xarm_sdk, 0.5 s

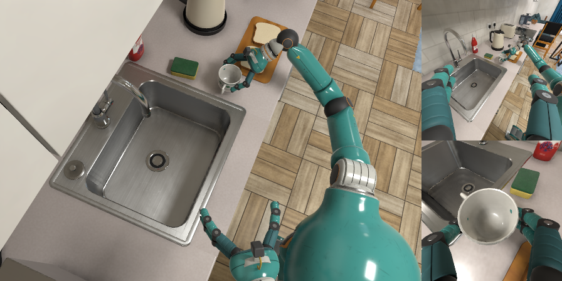R 523 -503 72, 59 48 -65, 63 -78 0, 74, tips 0 -51 145, 12 40 146, -12 41 146. L 341 20 408, 49 -79 -38, -85 -53 0, 126, tips 0 75 145, 12 -74 147, -12 -74 147. Camera 393 188 1102, 9 -39 -92, -92 -39 8
right.set_servo_cartesian([523.4, -503.1, 71.9, -179.9, -49.8, 38.8])
right.set_gripper_position(499)
right.move_thumb(0.0, -50.6, 145.3)
right.move_index(11.5, 39.8, 146.3)
right.move_middle(-11.5, 41.3, 146.3)
left.set_servo_cartesian([340.9, 19.7, 408.0, -179.7, -67.9, -58.5])
left.set_gripper_position(850)
left.move_thumb(0.0, 75.1, 145.5)
left.move_index(11.5, -74.1, 146.5)
left.move_middle(-11.5, -74.1, 146.5)

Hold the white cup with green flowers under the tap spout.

right.set_servo_cartesian([464.9, -411.0, 97.1, -179.5, -50.0, 49.0])
right.set_gripper_position(398)
right.move_thumb(0.0, -30.3, 143.6)
right.move_index(11.5, 23.9, 144.4)
right.move_middle(-11.5, 24.5, 144.3)
left.set_servo_cartesian([311.8, -83.3, 360.1, -183.2, -54.7, -40.2])
